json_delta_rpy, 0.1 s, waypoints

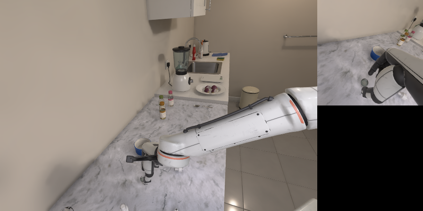R 505 471 55, 7 27 -96, 97 -23 0, 25, tips 21 34 176, 22 99 178, 9 62 105, -14 57 94, -30 56 85. Camera 72 555 612, 81 -32 -49, -40 -92 -7

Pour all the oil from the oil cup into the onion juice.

{"arm": {"position": {"x": 0.8, "y": 4.3, "z": -17.9}, "rotation": {"roll": 0.3, "pitch": -0.1, "yaw": -0.3}, "thumb": {"thumb_x": 0.0, "thumb_y": 0.1, "thumb_z": 0.1}, "index": {"index_x": -0.1, "index_y": 0.5, "index_z": 0.0}, "middle": {"middle_x": -0.1, "middle_y": 0.3, "middle_z": 0.0}, "ring": {"ring_x": 0.0, "ring_y": 0.0, "ring_z": 0.4}, "little": {"little_x": 0.2, "little_y": 0.0, "little_z": -0.7}}}
